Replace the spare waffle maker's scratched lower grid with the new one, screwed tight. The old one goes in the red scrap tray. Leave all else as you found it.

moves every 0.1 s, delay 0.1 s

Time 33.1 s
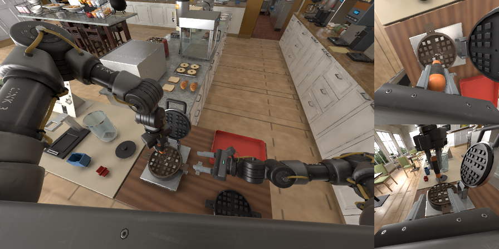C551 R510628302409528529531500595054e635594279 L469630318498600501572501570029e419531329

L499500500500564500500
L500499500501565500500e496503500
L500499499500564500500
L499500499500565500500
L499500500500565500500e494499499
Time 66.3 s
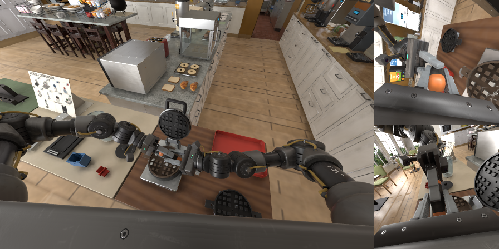C551 R479625306409528529531500595033e607604297 L484626304586541470461591513029e369574300

R500500499
L500500500
hold
R503501499 L493497501
R507503498 L481491505
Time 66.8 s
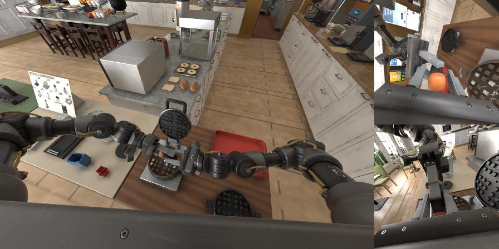C551 R479625305409528529531500595033e607604297 L484626304586541470461591513050e369574301

R512506496 L468485510502501499500
R514508493 L458481513506503499500
R514512491500500499500 L460486513515508497500
R510516488500500498500 L472498511528514494500
R506521485499500497500 L484509508537519492500e499489502
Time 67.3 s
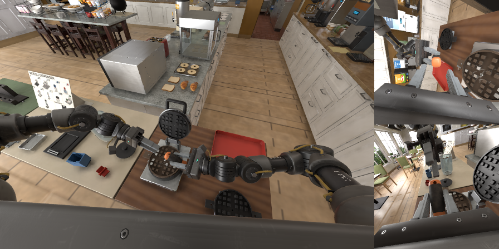C551 R485629303409529529531500595033e612606292 L468619310585543470465589527050e361566293

R501523483498500496500 L489513507541522492500e501492503
R498525482498500495500 L490513507541523492500e502493504
R495525481499500494500 L490513506541524491500e502495503
R495525481499500494500 L489513506541524491500
R495524481498500495500 L489513506540525492500
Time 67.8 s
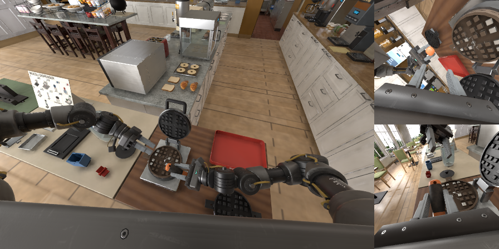C551 R485639295411536529531500595033e611612286 L463625312582550471494557582050e360562293

R496525481498500495500 L490513506540525492500
R497525482498500495500e490514492 L491513507539526493500
R497525481498500494500e490513492 L490513507539527493500
R496525481498500494500 L490512507538528493500
R496525481498500494500 L489513506538529492500e503491504
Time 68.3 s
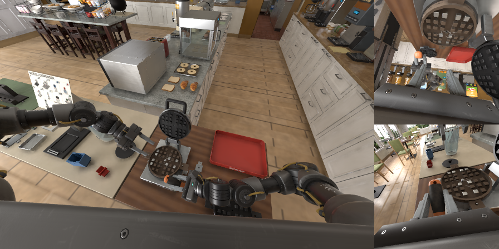C551 R483651286414544527530500595033e606619281 L458631316577558473538493592050e361560295

R496525480498500495500 L489513506538529493500
R496524481498500495500 L489513506537530493500
R496524481499500495500 L490512506536531493500
R496525481499500494500 L490513507536532493500
R496525481498500494500 L490513507535532494500
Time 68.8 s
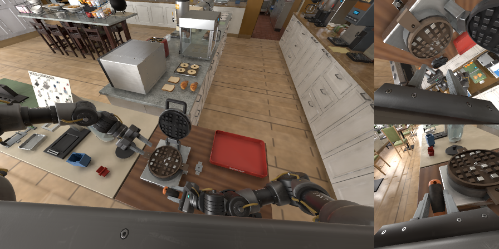C551 R481665276419553526530500595033e601627274 L452638319571566475570438534050e363558297

R497524483498500495500 L489512507535532494500
R497524483498500495500 L489512506534533494500
R498523485499500496500 L490512506533534494500e506492507
R498521489499500497500 L490513506532534495500e506494507
R499519493499500498500 L489513507532535495500e505496505
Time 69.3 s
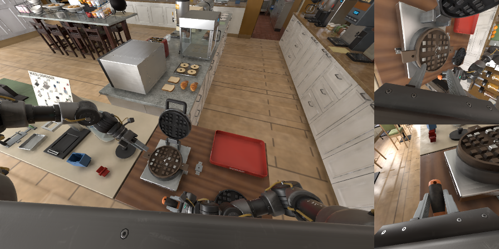C551 R479677268424560524530500595033e597632267 L447645323565573478560433456050e365556300

R500517497 L489513506532536495500e502503503
R500514498500500499500 L489512507531537495503e502505502
R500513499 L489513506530537496500e503504503
R500512499 L490512506529536496500e503502503
R500511500 L491511506528536496500e503503504
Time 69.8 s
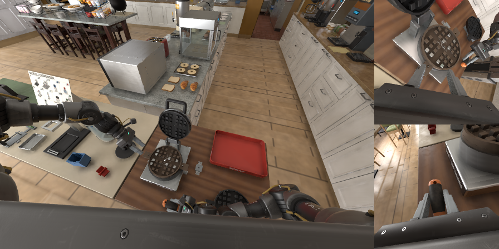C551 R479684266425562524530500595033e595634265 L442650325558579480517464408053e367556302

R501510500 L492510506523531497503
R500508500 L494507505518523498500
R500507500 L496505503511515499500
hold
L499501500502502500500
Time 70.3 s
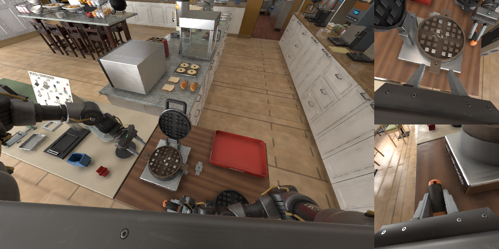C551 R479689266425561524530500595033e594635264 L438655328553583483470499405056e368557303

hold
hold
R500500500500500500519
hold
hold
hold
